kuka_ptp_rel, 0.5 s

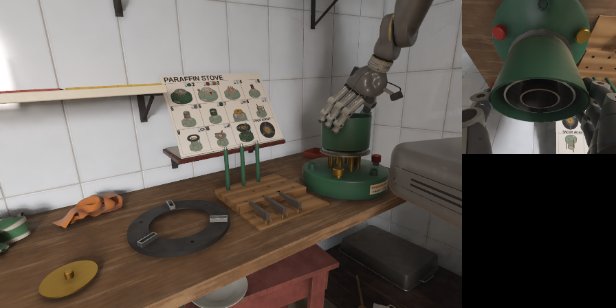R joints -14 5 -23 133 41 26 -167, 547 -3 228, 46 18 -87, -35 94 1, 145, tips 0 -86 176, 30 80 178, 0 83 178, -30 79 178. Torso joints 805. Base. Camera -228 487 355, 96 -12 -25, -14 -99 -6

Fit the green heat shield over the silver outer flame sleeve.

PTP_REL {A1 0.93, A2 1.40, A3 0.93, A4 0.65, A5 4.90, A6 -1.19, A7 -4.27}
GRIP(130.5)
